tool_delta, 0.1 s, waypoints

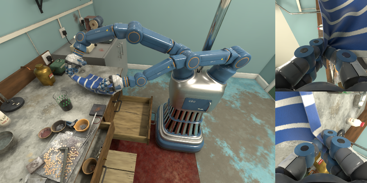R -415 456 655, -42 73 -53, -45 -68 -58, 0, tips 0 -4 116, 17 9 120, -18 7 119. L -195 470 539, -98 8 -20, 8 100 1, 0, tips 0 12 115, 17 -1 116, -17 -2 117. Camera 1342, 0 69 73, 100 -1 0

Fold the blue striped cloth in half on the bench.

R493460483500500500500t500509495i498494497m503496498 L531515474501501500500t500498499i498501499m502503498
